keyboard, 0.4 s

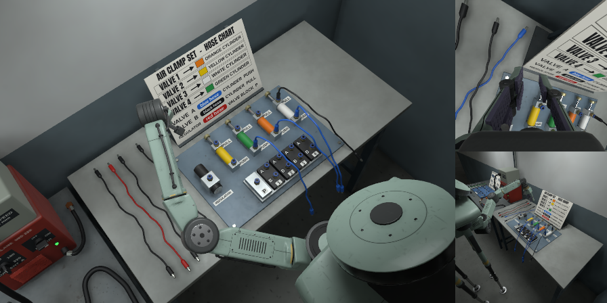R -265 1195 774, -3 92 40, 48 -34 81, 26. Base. Camera 2236, -4 87 49, 100 5 0

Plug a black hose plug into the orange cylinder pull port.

> a46 f25 w5 k1 e7 j15
